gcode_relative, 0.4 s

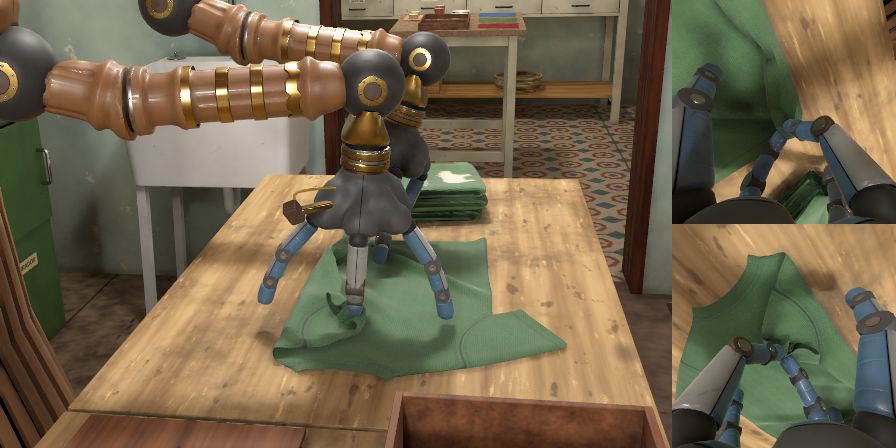R 582 -211 37, -9 1 -100, 4 100 1, 0, tips 0 -12 174, 116 0 177, 0 6 171, -116 0 177. L 594 75 32, -33 -7 -94, -92 -18 34, 0, tips 0 12 178, 116 0 177, -1 -6 174, -115 0 177. Camera 611 -1205 500, -5 94 -34, 100 4 -3

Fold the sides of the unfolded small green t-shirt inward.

T1 G91 G1 X-0.1 Y0.6 Z1.8 A0.0 B0.0 C0.0 S7.8
T1 M100 (thumb) 0.0 -23.1 12.8
T1 M100 (index) 23.6 0.0 -13.0
T1 M100 (middle) 0.2 30.7 19.0
T1 M100 (ring) -20.1 0.0 -11.0
T2 G91 G1 X2.0 Y0.2 Z1.7 A0.8 B-2.6 C0.1 S3.0
T2 M100 (thumb) 0.0 22.8 11.7
T2 M100 (index) 22.2 0.0 -13.3
T2 M100 (middle) 0.0 -28.4 17.4
T2 M100 (ring) -21.5 0.3 -12.0
